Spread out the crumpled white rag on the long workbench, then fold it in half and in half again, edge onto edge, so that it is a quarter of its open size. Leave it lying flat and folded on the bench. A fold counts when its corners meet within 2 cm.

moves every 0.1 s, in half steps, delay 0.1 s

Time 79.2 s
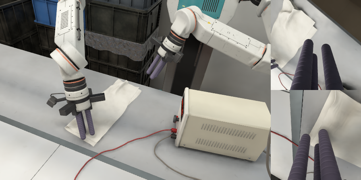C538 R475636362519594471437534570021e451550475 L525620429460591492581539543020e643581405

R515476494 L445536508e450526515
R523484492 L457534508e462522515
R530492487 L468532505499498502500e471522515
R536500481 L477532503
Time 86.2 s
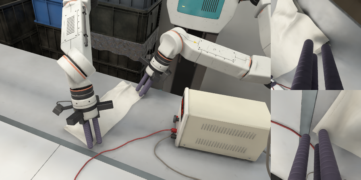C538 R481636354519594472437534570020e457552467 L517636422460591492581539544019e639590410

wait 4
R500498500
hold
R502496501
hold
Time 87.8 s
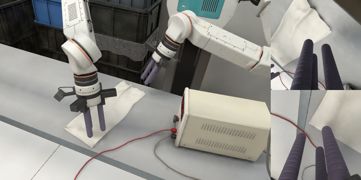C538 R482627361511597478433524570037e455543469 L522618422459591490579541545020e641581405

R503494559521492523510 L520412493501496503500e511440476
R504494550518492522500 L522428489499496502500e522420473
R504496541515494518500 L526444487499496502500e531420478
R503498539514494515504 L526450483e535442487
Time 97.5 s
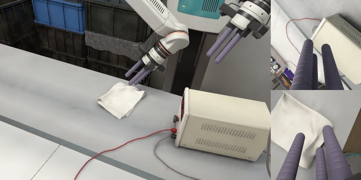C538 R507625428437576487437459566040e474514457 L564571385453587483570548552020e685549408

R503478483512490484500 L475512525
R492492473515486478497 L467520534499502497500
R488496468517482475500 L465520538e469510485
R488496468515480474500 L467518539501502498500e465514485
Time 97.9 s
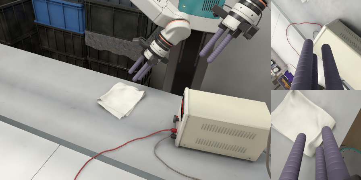C538 R509619425448585489427462557036e466514464 L559574390453587484571548551020e682550406

R490496469512480475500 L468520537501502498500
R491496467512480475496 L468522537501502498500
R491496467512480475500e461540536 L468522537501502498500
R492498466510480474500e466544531 L468526537501502498500
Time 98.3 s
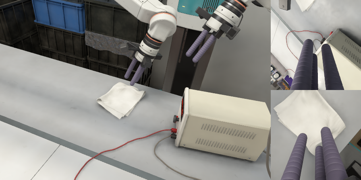C538 R507619417467594492413473542032e454521474 L552579398454588485573546551020e674551403

R494500467510480474500 L467532534e462522490
R496504466508478474496 L466540531501502498500e464528491
R500508463506478473500 L467548530501504498500e467530493
R503508463506478473500 L466550527e468534496
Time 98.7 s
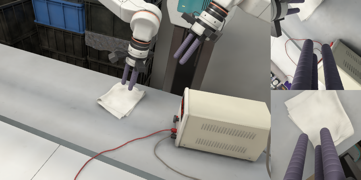C538 R505619409487599497404488526028e448530480 L544586405456589486574545550020e666555401

R503510463504480472500 L466552527500502500500e464536498
R505510464502480471496 L468554528501502498500e462536499
R505510464501478473500 L468554528e465538501
R503510463501478473500 L466556527500502500500e464538503
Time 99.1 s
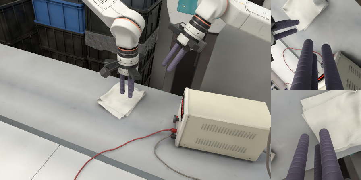C538 R505622400509600500401508510024e447537480 L537598411456589488576544549020e658562400

R505508464500480472500 L466554527500504500500e466534504
R505508464500480472497 L466554527e464538507
R503508463498480471500 L466554527500502500500e463540509
R504508465497482473500 L470552524501502498500e467536509
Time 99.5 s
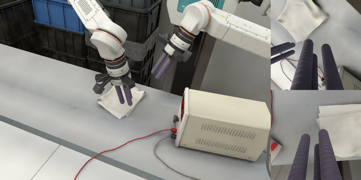C538 R506624392529596504404529494021e449545478 L529611417457590489577543547020e650570401

R503504479497488485500 L483530518
hold
hold
hold
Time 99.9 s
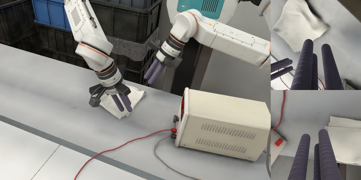C538 R506626387541591507410541485021e451550475 L524618420458590490578542547020e645575402

hold
hold
L501500498
L504498498
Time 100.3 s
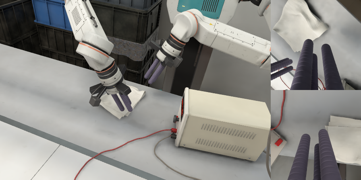C538 R506625387540591506410541485021e451550475 L525618420458590490578542547020e646575402

L503498499
hold
hold
hold
R507508508 L481512489
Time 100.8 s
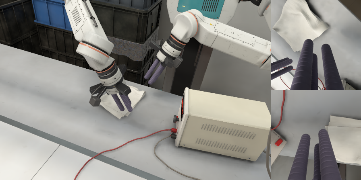C538 R506625387540591506410541485021e451550475 L525618420458590490578542547020e646574402

R514518515 L457528478
R515522518 L449536473e457524508
R514520515 L450532474e460526510
R514518515 L456530475e463520509
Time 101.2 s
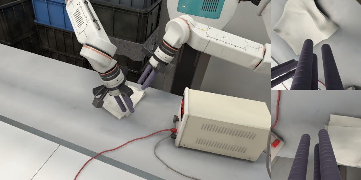C538 R508629389540591506410541485021e450551476 L517624416458590490578542547020e639577403

R512518511 L463526479e470516508
R508518509 L477522487
R506518506 L491518495
R503516502 L498516499
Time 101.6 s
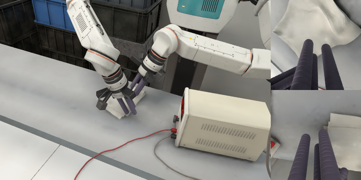C538 R510634391540591506410541485021e450553477 L509630411458590490578542547020e633580405

R502514501 L502514501
R502508501 L502512501
L502512501
L502512501
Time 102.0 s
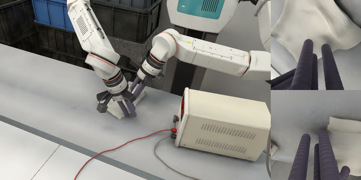C538 R511636391540591506410541485020e450554477 L508634411458590490578542547020e633582405

L502510501
L505504503e502510505
L506504506
L505504507
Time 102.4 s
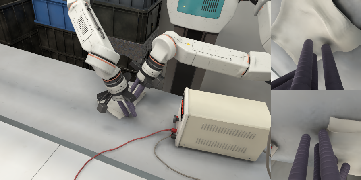C538 R511636391540591506410541485020e451554477 L508635411457590490578542547019e633583406

L506504510
L507504511
L507504511
L507504511
